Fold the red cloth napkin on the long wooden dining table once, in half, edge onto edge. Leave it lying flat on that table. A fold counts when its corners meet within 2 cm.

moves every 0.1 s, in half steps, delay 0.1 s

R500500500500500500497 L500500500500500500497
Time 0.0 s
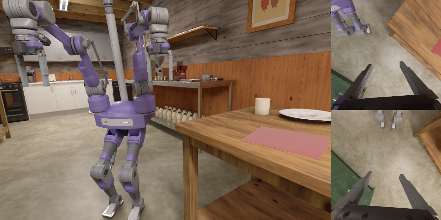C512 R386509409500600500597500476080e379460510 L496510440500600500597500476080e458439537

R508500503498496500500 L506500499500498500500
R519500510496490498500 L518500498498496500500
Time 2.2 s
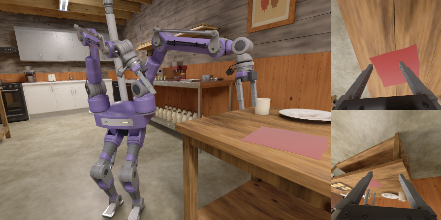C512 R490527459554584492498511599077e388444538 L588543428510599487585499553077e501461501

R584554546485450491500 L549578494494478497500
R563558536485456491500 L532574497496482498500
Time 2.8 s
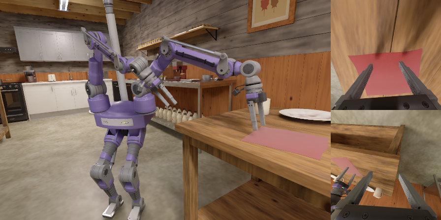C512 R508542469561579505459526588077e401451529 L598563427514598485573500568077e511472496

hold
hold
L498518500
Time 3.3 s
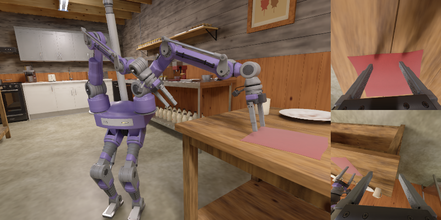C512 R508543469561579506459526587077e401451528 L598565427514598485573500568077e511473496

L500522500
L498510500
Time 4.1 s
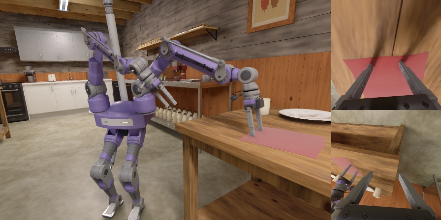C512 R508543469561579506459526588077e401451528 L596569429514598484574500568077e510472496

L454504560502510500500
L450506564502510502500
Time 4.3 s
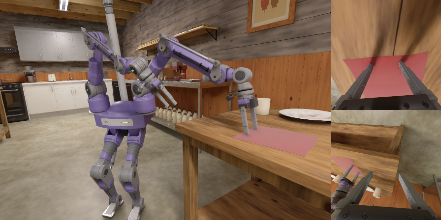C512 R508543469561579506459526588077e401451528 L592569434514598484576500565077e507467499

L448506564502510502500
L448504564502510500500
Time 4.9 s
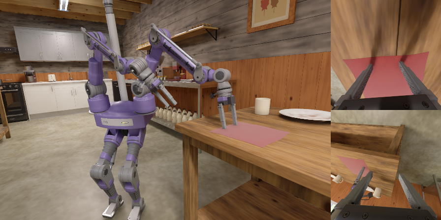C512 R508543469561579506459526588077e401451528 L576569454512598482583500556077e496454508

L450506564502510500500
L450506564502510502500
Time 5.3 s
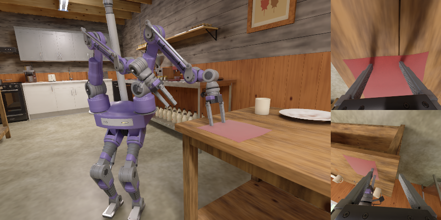C512 R508543469561579506459526588077e401451528 L565569468511598481586500550077e489448514

L450504562502508500500
L455506556502508502500
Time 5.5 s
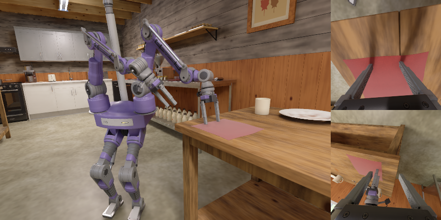C512 R508543469561579506459526588077e401451528 L560569474510598481588500547077e485446517

L466506541502508500500
L477504528
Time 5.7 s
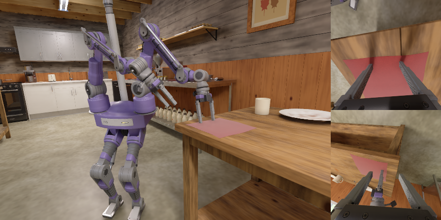C512 R508542469561579506459526588077e401451528 L555569480509598481590500545077e481444520

hold
hold
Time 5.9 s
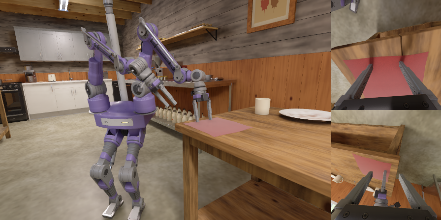C512 R508543469561579506459526588077e401451528 L553569483509598481590500543077e479443521

L500506502
hold
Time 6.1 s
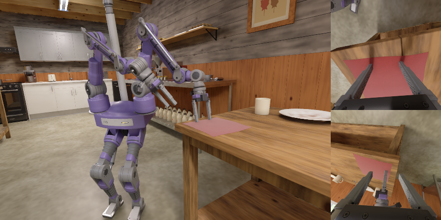C512 R508543469561579506459526588077e401451528 L552569484509598481590500543077e479443521

L500504502500502500500
R502496498 L500500502502506500500
R506490497502500502500 L504494500502512500500
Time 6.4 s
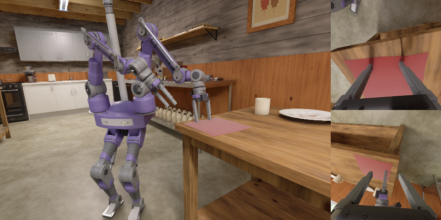C512 R508543469561579506459526588077e401451528 L552569484509598481590500543077e479443521

R519490492504498502500 L512486497504524498500
R533496485506498503500 L523482494506536499500
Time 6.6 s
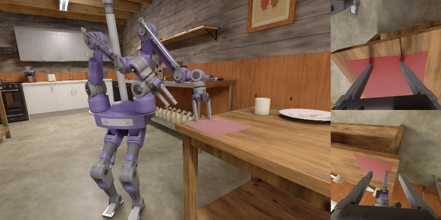C512 R509541469561579506459525588077e401451528 L552568484508598481592500539077e479443521

R542506480506500503500 L533484491506544499500
R546514478506500503500 L539488489506548497500
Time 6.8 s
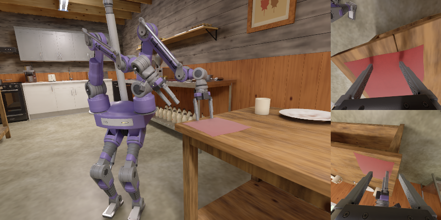C512 R512541467560580508458523588077e404453526 L555566483506598482597498526077e480443521

R546518478508500505500 L541490490506550497500
R546522478508500505500 L541494490508550497500
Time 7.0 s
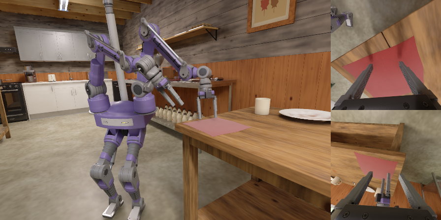C512 R517542465559580510458520588077e408457523 L559565482504599484600497508077e483444520

R544526478508500503500 L543496490508550497500
R544528480508500503500 L543498490506552499500
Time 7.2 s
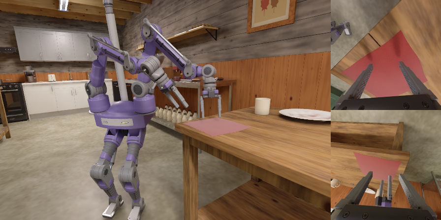C512 R522545462557581512457517589077e413462520 L564564481502599486599496489077e486446519

R542530480508500503500 L545500490506552499500
R540532480508500503500 L545502490506550497500
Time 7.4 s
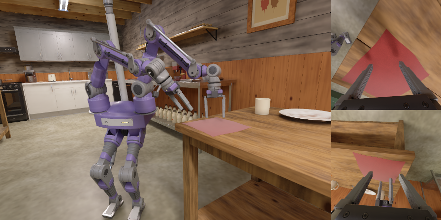C512 R527548460556581515457513589077e418467516 L568564480500599488595496469077e490448517

R538536479508500503500 L543504490506550497500
R536538481508500505500 L543504490506550497500
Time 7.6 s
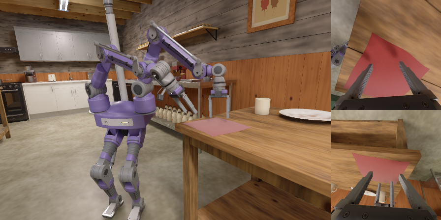C512 R532551458555581518457510590077e422474514 L573564479499600491587496452077e494450516

R533540485508500505500 L543506490508550497500
R531542487506500503500 L543508490508550497500
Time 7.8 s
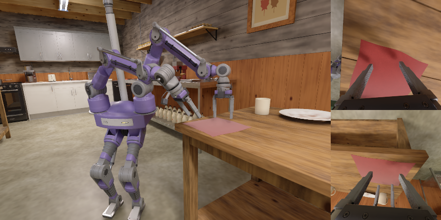C512 R536555456554582520456506590077e427481511 L578564478499600494576497436077e498452514

R523542490506500503500 L539510491506546497500
R515538493506500503500 L531512493504538498500
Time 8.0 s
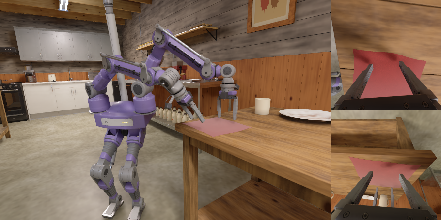C512 R539560454553582522456504590077e431489509 L583565477499600497563498422077e502455512

R506528497 L518512496502526498500
R502518498502500500500 L508510499502516498500
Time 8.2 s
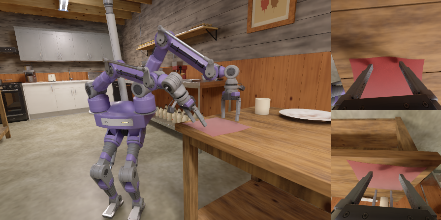C512 R541564453552582524456501590077e433495508 L586567476499600499550500414077e505457511

R500516500 L502512500
R500518500 L502516500500502500500
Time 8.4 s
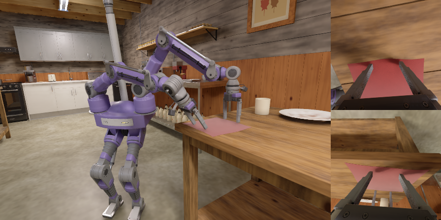C512 R541567453552582525456500590077e434497507 L587568476500600500544500410077e506458511

L502512500
L500506500
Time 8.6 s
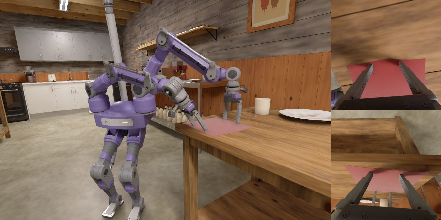C512 R541568453552582525456500590077e434498507 L588569476500600500544500410077e506459510

hold
hold
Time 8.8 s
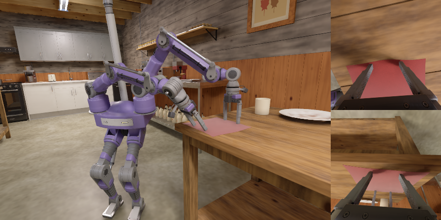C512 R541568453552582525456500590077e434498507 L588569476500600500543500410077e507459510

R500506500500500502490 L500506500500500500490
R500506500500500502490 L500506502500500500490
R500506500500500502490 L500506502500500500490
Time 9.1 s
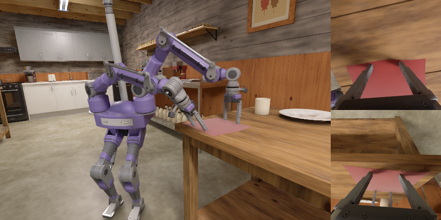C512 R541568453552582525456500590074e434498507 L588569476500600500543500410076e506459510

R500506500500500500490 L500506500500500500490
R500506500500500500490 L500506500500500500490
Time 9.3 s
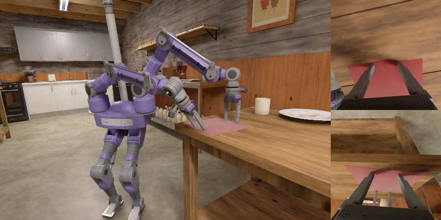C512 R541568453552582525456500590067e434498507 L587569476500600500543500410067e506459510

R500506500500500502490 L500506500500500500490
L502506500500500500490
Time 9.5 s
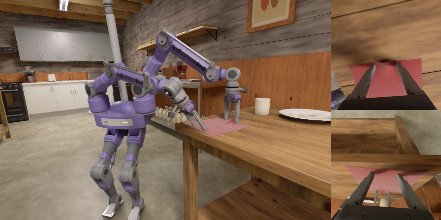C512 R541568453552581525456500590067e434498507 L587569476500600500543500410057e506458510

L502506498500498500490
R500506500500500502490 L500506500500498500490
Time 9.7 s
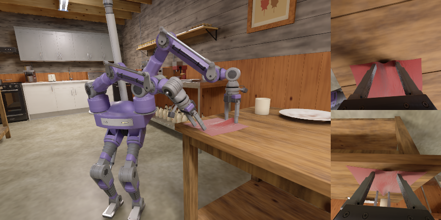C512 R541568453552582525456500590058e434498507 L587569476500600500543500410049e506458510

R502506500500500502490 L500506500500500500490
R502506500500500500490 L500506500500500500490
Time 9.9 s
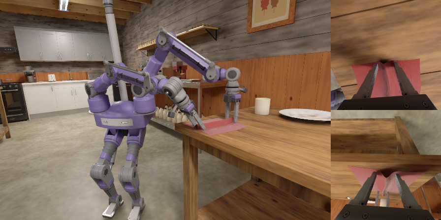C512 R541568453552582525456500590048e434498507 L587569476500600500543500410039e506458510

R502506500500500500490 L502506498500500500490
R500506500500500502490 L502506498500500500490
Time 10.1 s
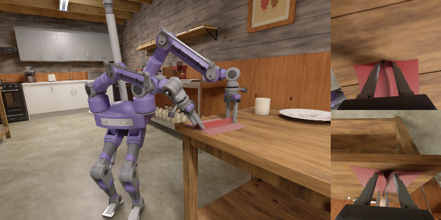C512 R541568454552581525456500590039e434498507 L587569476500600500543500410030e506458510

R502506500500500502490 L502506500500500500490
R502506498500500500490 L500506500500498500490
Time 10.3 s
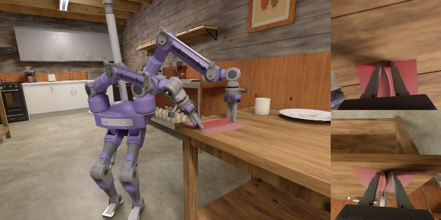C512 R541568454552582525456500590029e434498507 L587569476500600500543500410020e506459510

R502506498500500500490 L500506500500498500491
R500506500500500502490 L500506498500500500492
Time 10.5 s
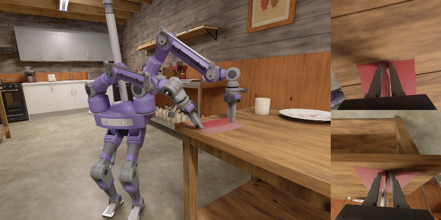C512 R541568453552581525456500590019e434498507 L587569476500600500544500410011e506458510

R500506500500500502491 L502506498500500500495
R500506500500500502493
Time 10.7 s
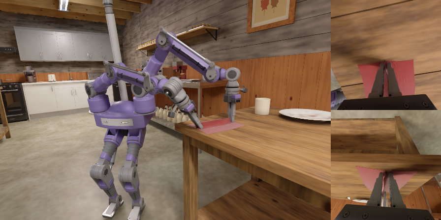C512 R541568453552582525456500590010e434498507 L587569476500600500543500410003e506458510

R502506500500500500495
hold
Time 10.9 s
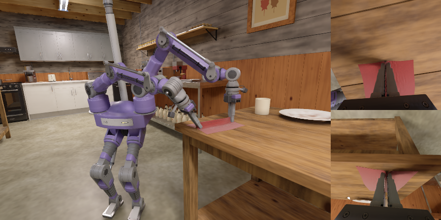C512 R541568454552582525456500590002e434498507 L587569476500600500543500410003e506459510

hold
R502494500498500502500 L502494500498500500500
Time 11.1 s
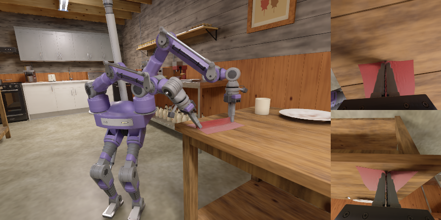C512 R541568454552581525456500590003e434498507 L587569476500600500543500410003e506459510

R504480500496500500500 L504478500496500498500
R504460500492500497500 L502460498492500495500
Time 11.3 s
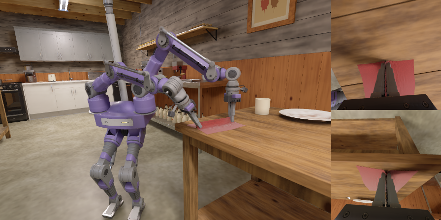C512 R541567453552582524456501590002e434497507 L588568476500600499543499410003e506458511

R500444496485500493500 L500444496485500493500
R503436494477500488500 L503436494477500490500
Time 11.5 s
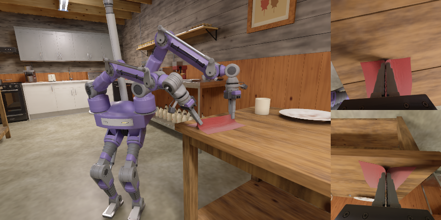C512 R542562453553582521456505590002e433494508 L588563475502600496543495410003e504456512

R505436492469500485500 L505436492469500485500
R507438491463500483500 L505440490463500483500
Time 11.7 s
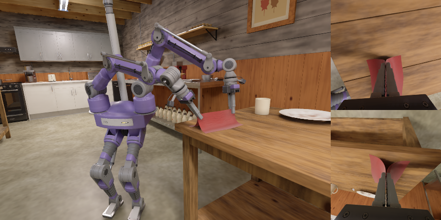C512 R542555452557581514457516589002e430486510 L588556475507599486543484411002e499452515

R505444488461502482500 L505444488462500480500
R503458490469502485500 L505458490469500485500
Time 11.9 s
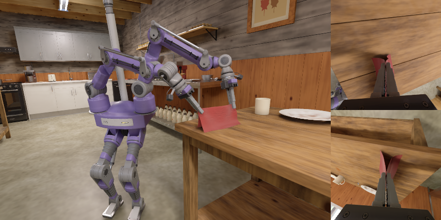C512 R543548451563578502458531585002e427478514 L589549474513595472541469414002e494448519

R505474492481500490500 L505476492481500490500
R505490494490500495500 L505490494490500495500
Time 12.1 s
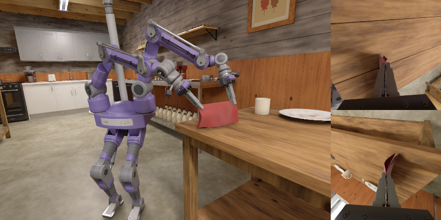C512 R543544450566574494461542582002e424472517 L589545473518591462539458418002e490446521

hold
hold
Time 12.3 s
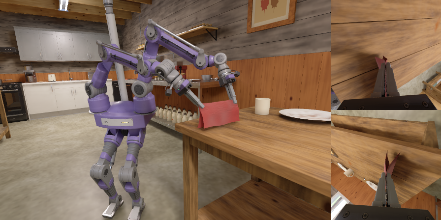C512 R543544450567573492461544581002e423470517 L590545472519590460539456419002e489446522

hold
hold
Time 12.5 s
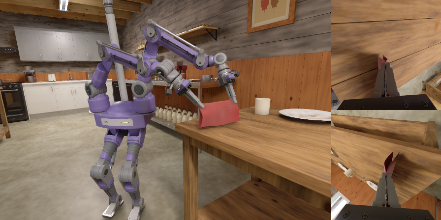C512 R543543450567573492461545581002e423470517 L590545472519590460539456419002e489446522

hold
hold
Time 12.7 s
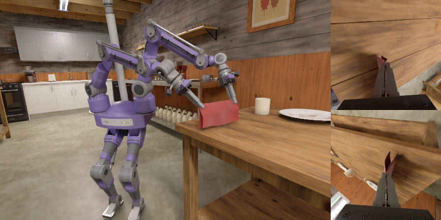C512 R543544450567573492461544581002e423470517 L590545472519590460539456419002e489446522

hold
hold
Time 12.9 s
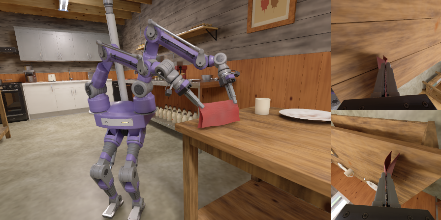C512 R543544450567573492461544581002e423470517 L590545472519590460539456419002e489446522

hold
hold
